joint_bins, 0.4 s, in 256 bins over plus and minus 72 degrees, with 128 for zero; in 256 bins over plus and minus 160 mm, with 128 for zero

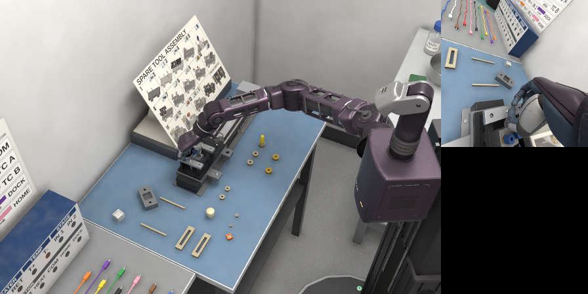R joints 58 54 -61 73 72 -49 0, 598 -319 979, 0 0 -100, 97 26 0, 1, tips 15 27 91, 16 45 92, 6 36 57, -8 34 50, -18 34 45. Torso joints 772. Base. Camera 513 865 2391, -1 -66 -75, -100 4 -2

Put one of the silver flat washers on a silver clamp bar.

128 128 128 129 127 128 129 1 128 128 128 128 128 128 128 128 128 128 128 128 128 128 128 128 128 128 128
